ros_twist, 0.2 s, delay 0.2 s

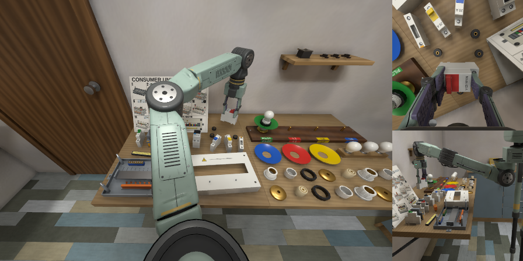R 803 -175 139, 1 0 -100, 52 85 0, 44. Base. Head 0 42. Camera 240 0 515, 74 0 -67, 0 -100 0

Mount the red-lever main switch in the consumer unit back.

twist: {linear: {x: -0.119, y: 0.122, z: 0.006}, angular: {x: 0.00, y: 0.01, z: -0.49}}
gripper: {position: 0.035}
cmd_vel: {linear: {x: 0.000, y: 0.000}, angular: {z: 0.00}}
head: {pan: 0.00, tilt: 0.00}
